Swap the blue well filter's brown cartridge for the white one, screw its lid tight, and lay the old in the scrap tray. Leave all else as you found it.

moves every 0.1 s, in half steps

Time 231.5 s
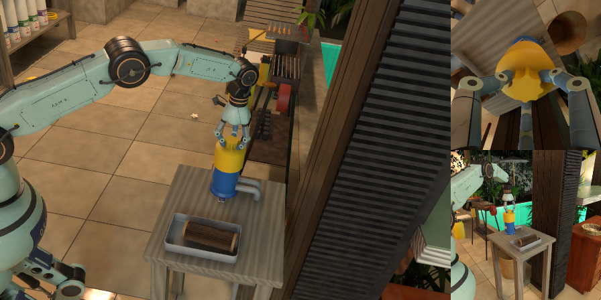C535 R529685521500600500598500521042t500472646i525515646m475515646e452606483

R500500500500608500500
R500500500500610500500
R500500500500610500500
R500500498500608500500
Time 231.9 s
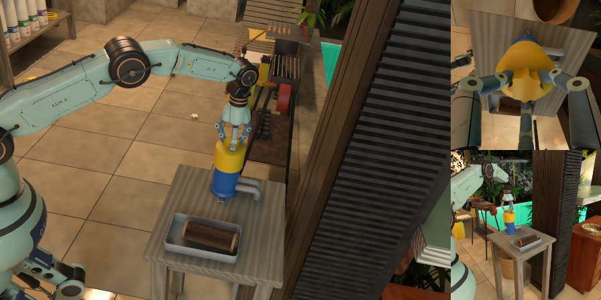C535 R529685521500600500581500442042t500472646i525515646m475515646e452607483

R500500498500606500500
R500500500500608500500
R500500500500610500500
R500500500500608500500
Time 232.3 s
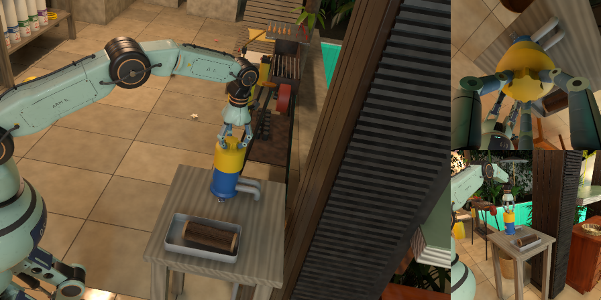C535 R529685521500600500522500403042t500471646i525515646m475515646e453607483

R500500498500608500500
R500500498500608500500
R500500500500608500500
R500500500500602500500
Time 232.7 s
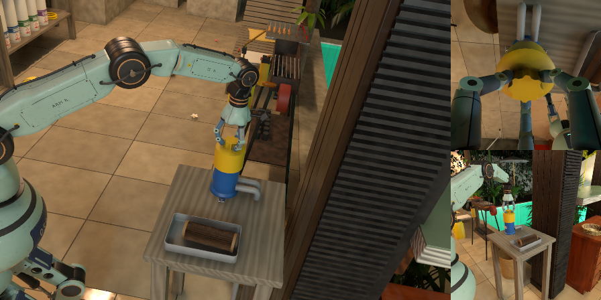C535 R529685521500600500444500417042t500471646i525515646m474515646e453607483

R500500500500564500500
hold
Ri467481479
hold
Rt500522491i474485486m526483486
R500498500t500508498i491494497m510494497
Rt500499500i501500500m499500500
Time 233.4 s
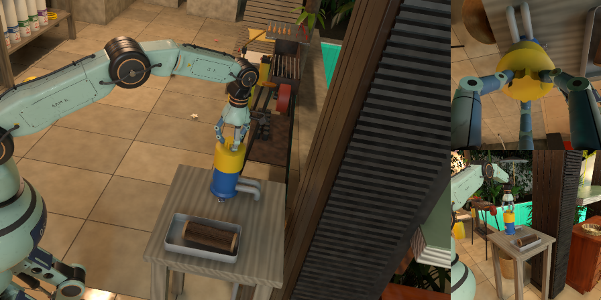C535 R529685521500600500423500436042t500471646i525515646m474515646e452607483

R500498500500496500500t500497500i502501500m498501500
R500500500500486500500t500495500i504502500m496502500
R500500500500450498500t500489500i509505500m491505500
R500500500500412498500t500491500i510505500
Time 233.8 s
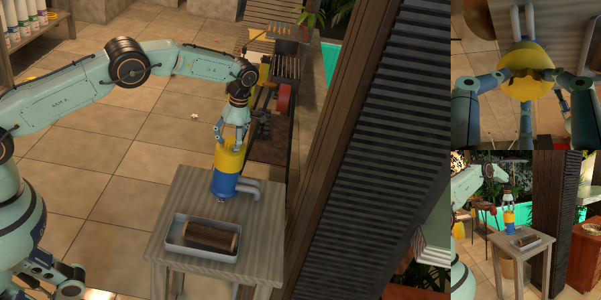C535 R529685520500600500436500423054t500465647i530518646m469517647e452606483

R500500500500394500500i506503500m495503500
R500502500500392500500
R500500500500392500500
R500498500500392500500
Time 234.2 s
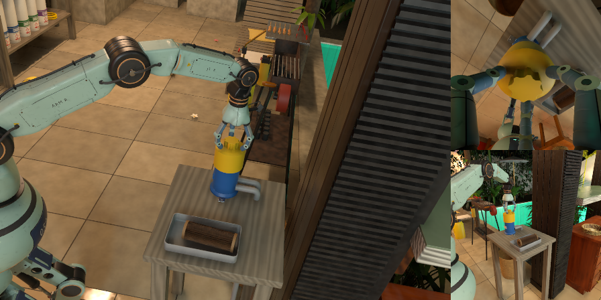C535 R529685521500600500512500401066t500459647i536521646m464520647e452606483

R500500500500392500500
R500500500500392500500
R500500500500394498500
R500500500500392498500
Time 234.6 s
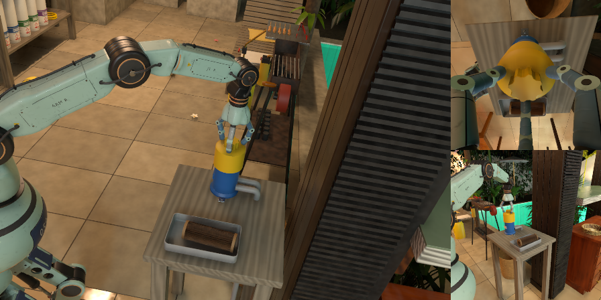C535 R529685521500600500581500441066t500459647i536521646m464520647e452606483

R500500500500392500500
R500502500500394500500
R500502498500392500500
R500500500500392500500
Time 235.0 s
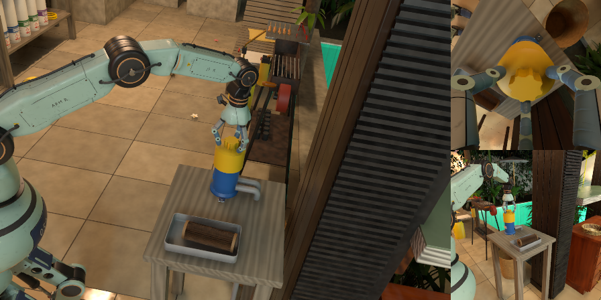C535 R529685520500600500598500521066t500459647i536521646m464520647e452606483

R500500500498394500500
R500500500498394500500
R500500500500392500500
R500500500500392500500
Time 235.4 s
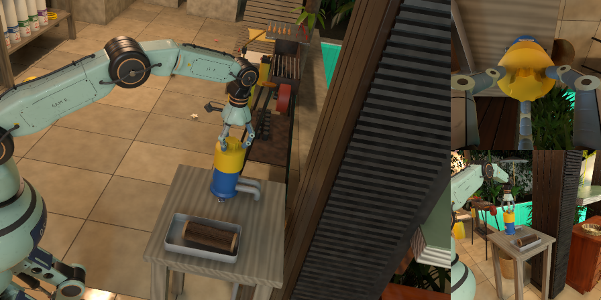C535 R529685520500600500552500585066t500459647i536521646m464520647e452607483

R500498500500392500500
R500500500500394500500
R500500500500394500500
R500500500500392500500
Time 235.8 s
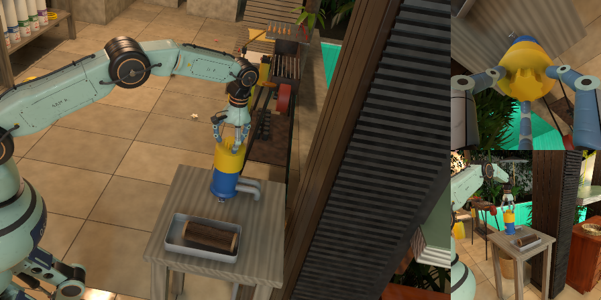C535 R529685520500600500472500596066t500459647i536521646m464520647e452607483

R500500500500392498500
R500500500500392498500
R500500500500392500500
R500500500500392500500t500505500i496497500m505498500
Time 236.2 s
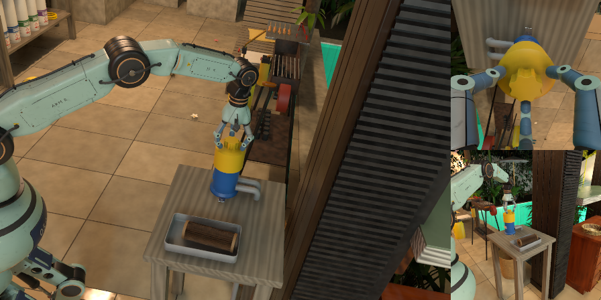C535 R529685520500600500410500544066t500459647i536521646m464520647e452607483

R500500500500394500500
R500500500500402500500t500510500i491495500m509495500
R500500500500438500500t500512500i490494500m511493500
Rt500512500i490494500m511493500
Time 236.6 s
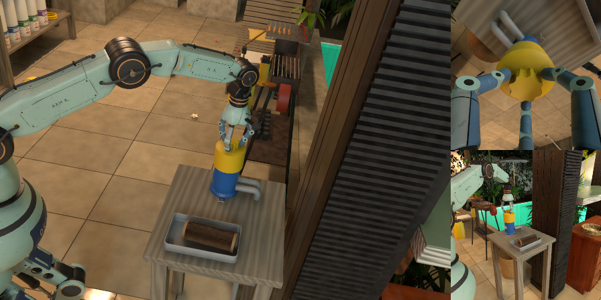C535 R529685520500600500402500479048t500468647i528516647m473516647e453607483

R500500500500502498500t500503500i490494500
R500500500500514500500t500511496i487493495m514492494
R500502500500550500500t500522490i474486486m527484484
R500502500500588500500t500527487i469484481m532481480
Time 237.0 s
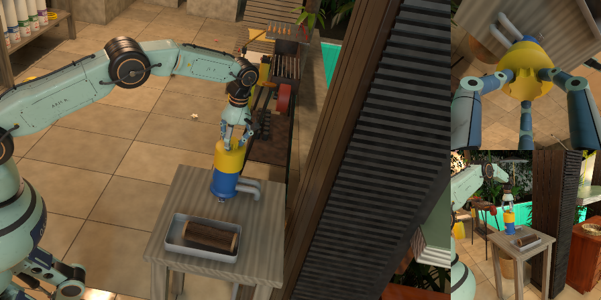C535 R529685520500600500400500495043t500470647i526514647m475515647e452607483

R500500500500606500500t500522490i473486485m527483484
R500500500500608500500t500524488i470485482m530481481
R500500500500610500500t500527487i466484479m533478478
R500500500500608500500t500528486i465483478m534478476
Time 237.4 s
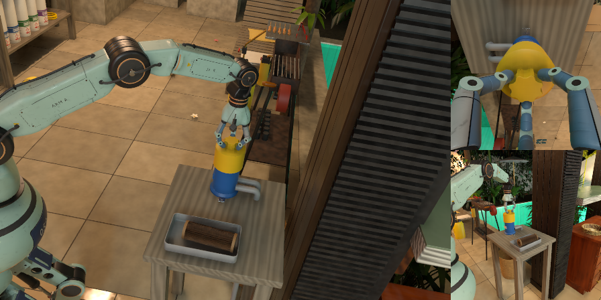C535 R529685520500600500421500561042t500471646i526513647m475516647e452606483

R500500500500608500500
R500500500500610500500m534477476
R500500500500610500500m533477477
R500500500500608500500
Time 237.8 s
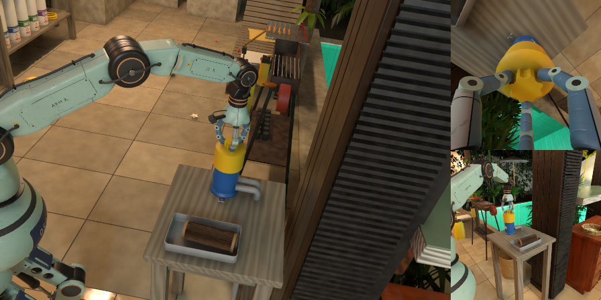C535 R529685520500600500503500600042t500472646i526513646m475516647e452606483

R502500500500608500500
R502500500502608500500i464484478
R502500500502606500500
R502500498500608502500
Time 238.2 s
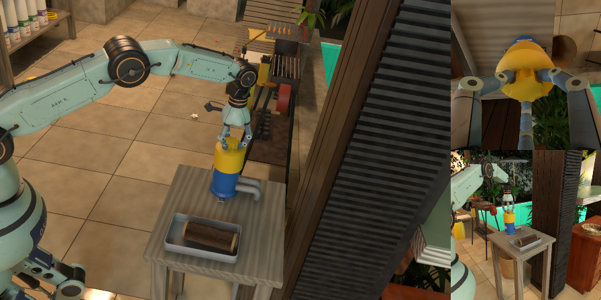C535 R529685521500600500575500566042t500471646i526513646m475515647e452606483

R502500498500610502500
R502500498500610500500
R500500498500608500500
R500500498500606500500i464485478m533477477
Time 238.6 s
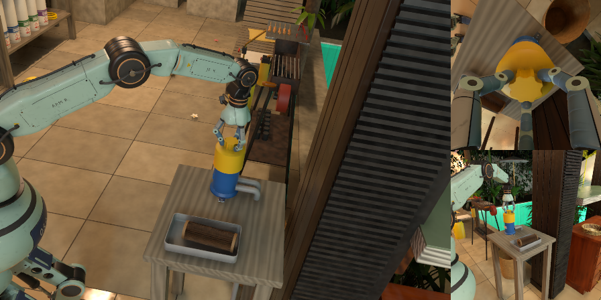C535 R529685521500600500599500489042t500471646i526513646m475515647e452607483

R500500498500608500500
R500500498502610500500
R500500498502610500500
R500500496500608500500
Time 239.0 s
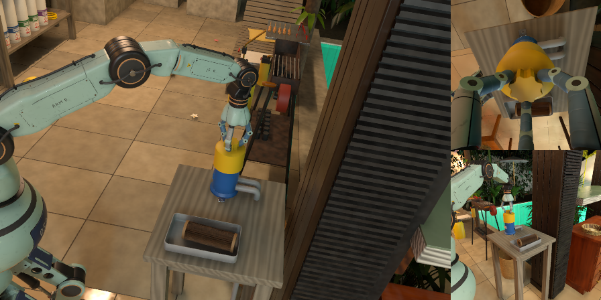C535 R529686521500600500559500419042t500471646i525513646m475515647e452607483

R500500498500608500500
R500500498500610500500
R498500498500608500500i464486478m533476477
R498500498500608500500
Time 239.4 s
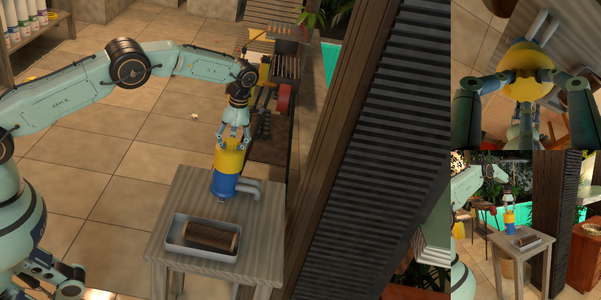C535 R529686521500600500481500402042t500471646i525513646m475515647e453607483

R498500498500608500500
R498500498500602500500
R498500500500564500500
R498500500500522500500
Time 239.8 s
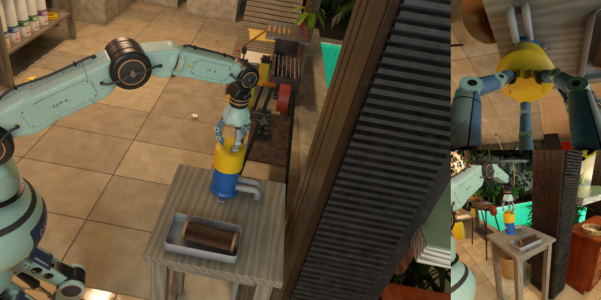C535 R529686520500600500423500436042t500471646i524514646m474514647e453607483

hold
hold
Rt500515495i481492492m519487491
R498498502500498500500t500499500i499500500m501500500
R498498502500494500500t500498500i502501500m498501500
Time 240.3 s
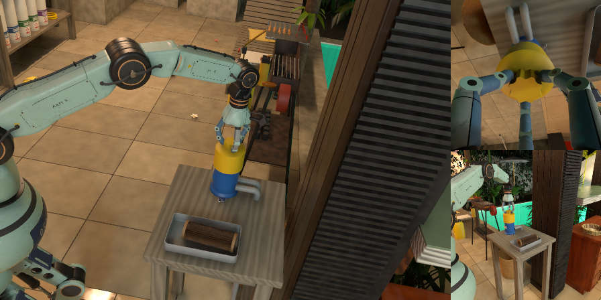C535 R529686520500600500423500436045t500470646i525515647m472515647e453607483

R498498500500486500500t500496500i503502500m497502500
R498500500500452498500t500490500i509505500m492505500
R498500500500414498500t500489500i510506500m492505500
R500500500500398500500t500493500i507504500m495504500
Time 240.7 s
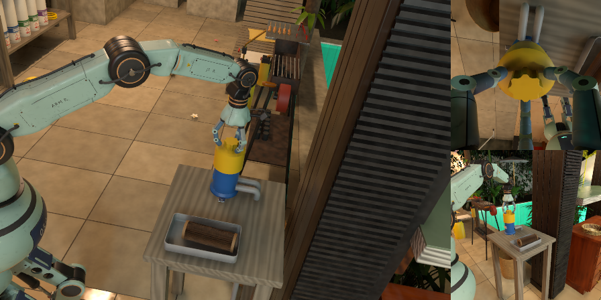C535 R529686520500600500459500409064t500459647i534520647m465519647e452606483

R500500500500396500500t500498500
R500500500500398500500
R500500500500398500500
R500502500500398500500
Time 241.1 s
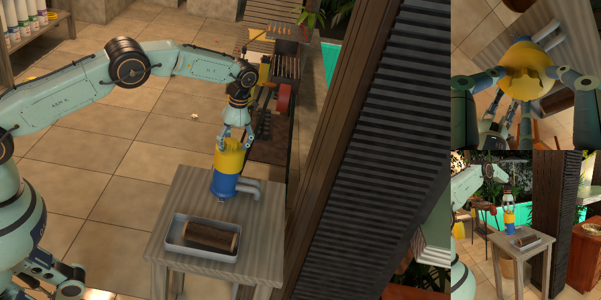C535 R529686520500600500536500407066t500459647i535521647m465521647e452607483

R500500500500398500500
R500500500500398500500
R500500500500398500500t500505500i496497500m505497499
R500500500500398500500
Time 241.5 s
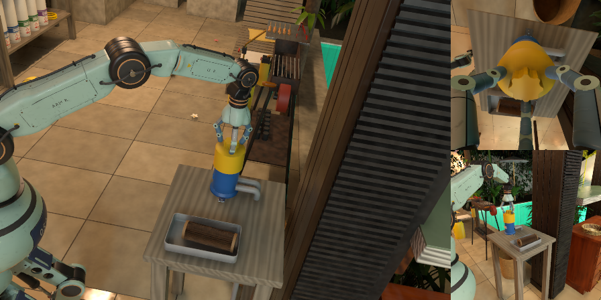C535 R529686520500600500591500460062t500461647i534520647m467519647e453607483

R500500500500404498500t500510500i491495500m510494500
R500500500500440500500t500512500i490494500m510494500
R500500500500482500500t500512500i490494500m510494500
R500500500500502500500t500503500i496497500m508496500
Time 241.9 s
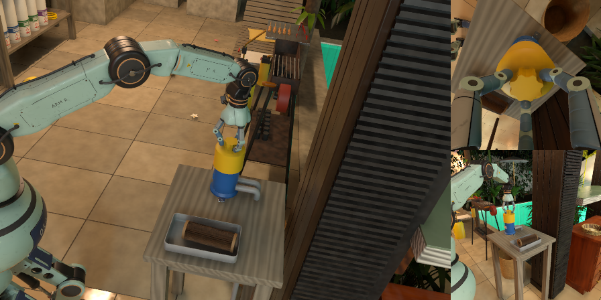C535 R529685521500600500600500494045t500470648i527516648m474515648e452607483

R500502500500514500500t500511495i487492494m514492494
R502504500500550500500t500521490i473485485m526484485
R500502500500586500500t500530484i464480476m535479475
R500500500500602500500t500529485i465482478m534480477
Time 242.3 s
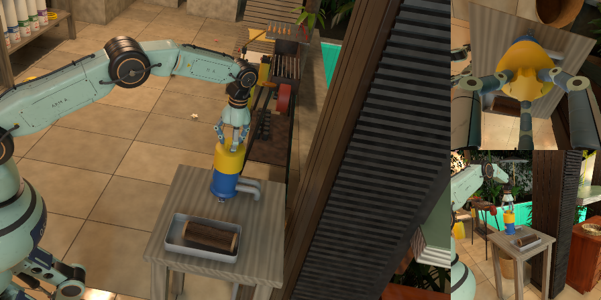C535 R529686520500600500587500450042t500471646i526514646m476514647e452607483

R502500500500606500500t500529486
R502500500500606500500m533480478
R502500500500602500500
R502500498500584500500
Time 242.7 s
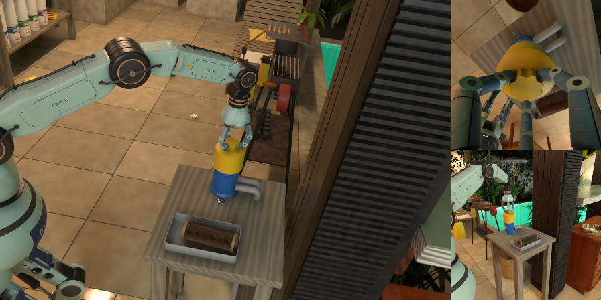C535 R529686521500600500527500404042t500471646i527513646m476515646e453607483

R502500498500564500500
R502500498500556500500i463485479m531477478
R502500498500556500500
R502500498500556500500i461487478m529475478
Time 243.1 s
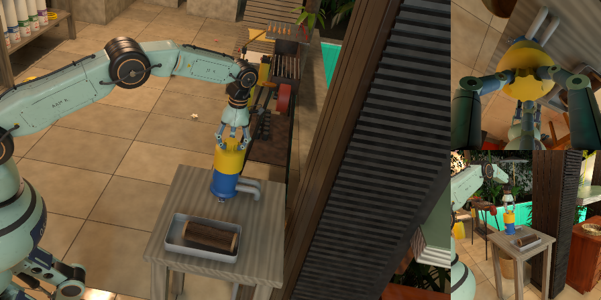C535 R529686521500600500490500401042t500471646i529510646m478517646e453607483

R502500498500554500500
R502498498500534500500t500527487i459493479m526471479
R502498498500514500500i457497479m524467479
Ri456498478m522465478
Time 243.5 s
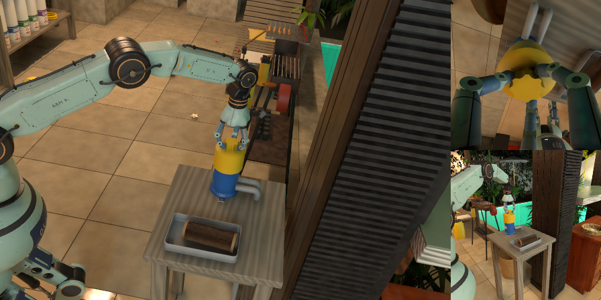C535 R529686521500600500467500406042t500472646i530506645m482522645e452607483

Ri456499479m522464478
Rt500521491i464497484m520471483
R502498496500500500500t500507498i489497497m508491497
R502498496500494500500t500499500i501500500m499501500
R502498498500492500500t500497500i503502500m497502500
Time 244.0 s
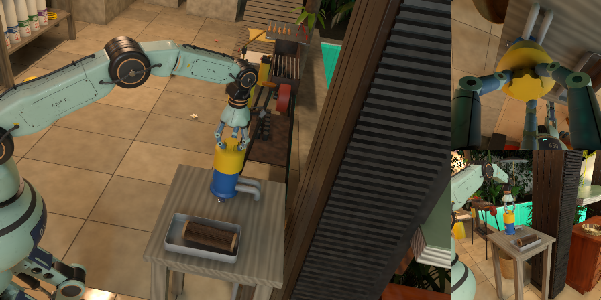C535 R529686521500600500471500404046t500470646i532506646m481523646e452607483

R502494498500494500500t500500499i500501500m500500499
R502474498t500499500i501501500m499500500
R498452498t500495500i504504500m493503500
R492436496502498496500t500479500i513514501m478508500
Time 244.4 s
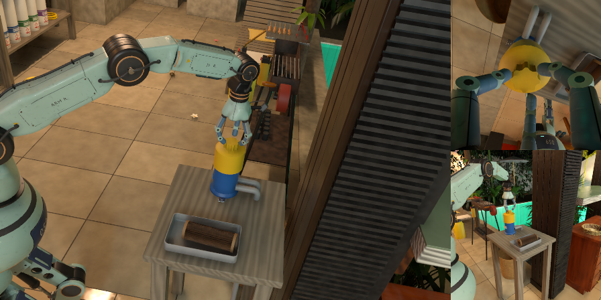C535 R529679520500600500473500404054t500466646i535509646m476525646e452605482

R482430493504498490500t500492501i501509501m488498501
R469430487509500482500t500487500i508513500m484501500
R455436480511500476500t500496500i503507500m493498500
R447442476511500472500t500486500i512510500m486505500
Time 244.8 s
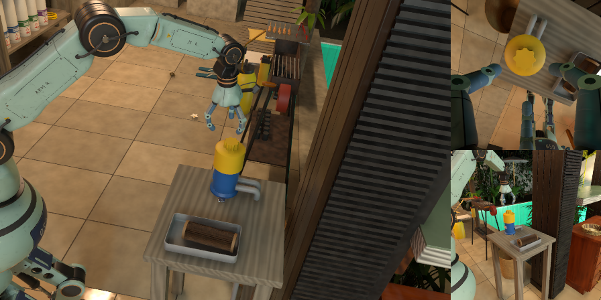C535 R522664517515599507474511404081t500451646i542522647m459525646e439585476

R447448476513500473500t500496500i504504500m495501500
R455458480511500478500t500491500i509506500m491504500
R467470485507500484500i505504500
R482486491504500492500
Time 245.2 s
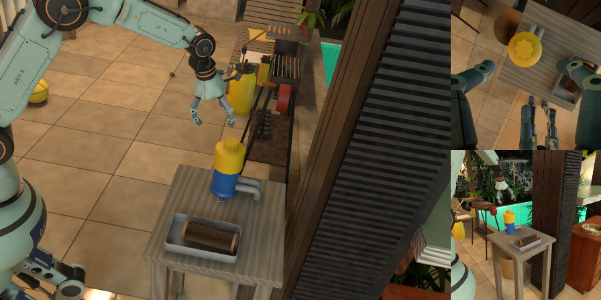C535 R513656513531594514477522405101t500441647i551529647m450529647e422568467

hold
hold
hold
hold
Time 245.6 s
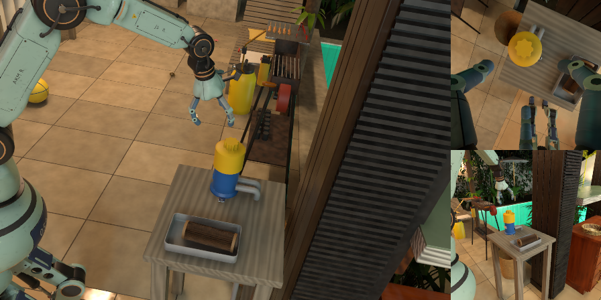C535 R513656513531594515477522405103t500440647i551530647m449530647e421568466

hold
hold
hold
hold
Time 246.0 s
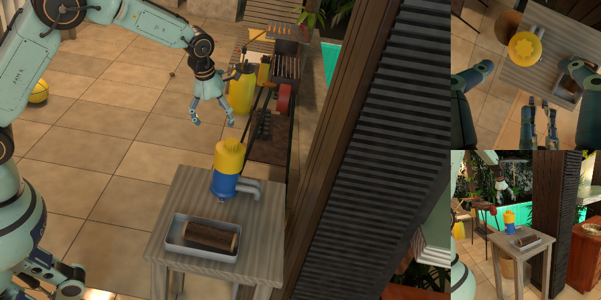C535 R513656513531594515477522405103t500440647i551530647m449530647e421568466

hold
hold
hold
hold
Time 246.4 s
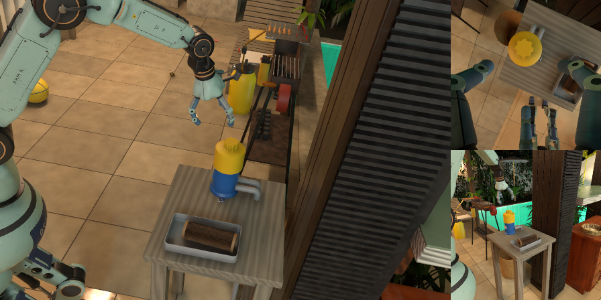C535 R513656513531594515477522405103t500440647i551530647m449530647e421568466

done
